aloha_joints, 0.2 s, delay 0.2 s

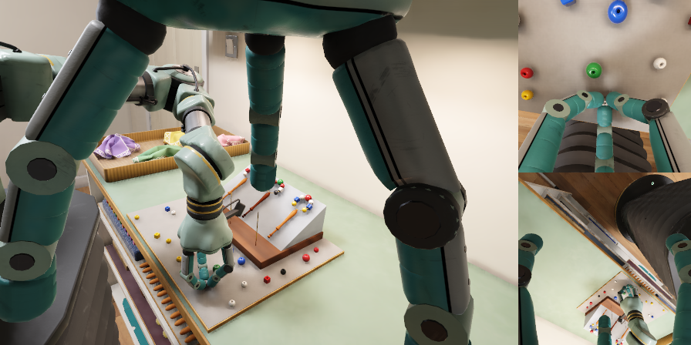R joints 121 42 -78 122 -99 129 96, 330 -171 360, 0 0 -100, -57 82 0, 142, tips 0 -82 147, 71 41 147, -71 41 147. L joints 85 41 -107 130 -134 93 39, 358 162 24, 0 0 -100, 91 -42 0, 5, tips 0 11 146, 9 -5 146, -9 -5 146. Torso joints 330. Base. Camera 299 -282 448, 29 87 -41, 95 -29 7
[1.485, 0.710, -1.862, 2.275, -2.337, 1.614, 0.687, 0.03, 0.000, 0.011, 0.146, 0.009, -0.005, 0.146, -0.009, -0.005, 0.146, 2.103, 0.727, -1.368, 2.133, -1.730, 2.250, 1.676, 1.00, 0.000, -0.082, 0.147, 0.071, 0.041, 0.147, -0.071, 0.041, 0.147, 0.330, 0.000, 0.000, 0.000]

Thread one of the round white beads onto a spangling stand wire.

[1.499, 0.711, -1.854, 2.284, -2.323, 1.625, 0.686, 0.00, 0.000, 0.006, 0.144, 0.003, -0.002, 0.143, -0.002, -0.001, 0.143, 2.103, 0.727, -1.368, 2.133, -1.730, 2.250, 1.676, 1.00, 0.000, -0.082, 0.147, 0.071, 0.041, 0.147, -0.071, 0.041, 0.147, 0.330, 0.000, 0.000, 0.000]
